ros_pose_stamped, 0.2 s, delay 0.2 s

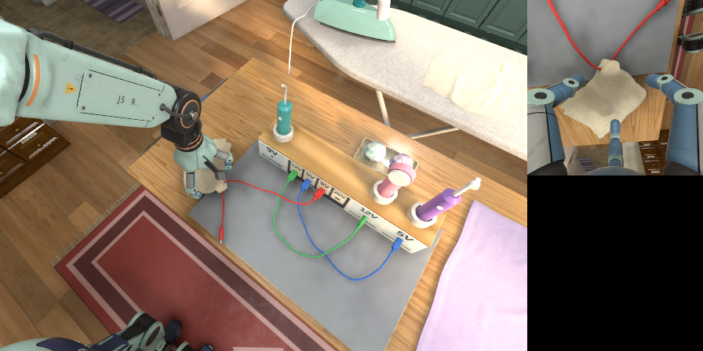R 542 29 70, 0 0 -100, -71 70 0, 97, tips 0 -57 147, 49 28 146, -49 28 147. Base. Camera 364 -270 661, 37 25 -89, 51 -86 -3
pose: {position: {x: 0.5423, y: 0.0290, z: 0.0702}, orientation: {x: -0.387, y: 0.922, z: 0.000, w: 0.001}}
gripper: {position: 0.0973}
thumb: {thumb_x: 0.0000, thumb_y: -0.0566, thumb_z: 0.1467}
index: {index_x: 0.0493, index_y: 0.0279, index_z: 0.1462}
middle: {middle_x: -0.0490, middle_y: 0.0284, middle_z: 0.1466}
base: {forward: 0.0000, left: 0.0000, turn_left: 0.000}

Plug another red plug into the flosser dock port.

pose: {position: {x: 0.5449, y: 0.0258, z: 0.0571}, orientation: {x: -0.413, y: 0.911, z: 0.000, w: 0.000}}
gripper: {position: 0.0829}
thumb: {thumb_x: 0.0000, thumb_y: -0.0517, thumb_z: 0.1468}
index: {index_x: 0.0432, index_y: 0.0252, index_z: 0.1462}
middle: {middle_x: -0.0436, middle_y: 0.0253, middle_z: 0.1466}
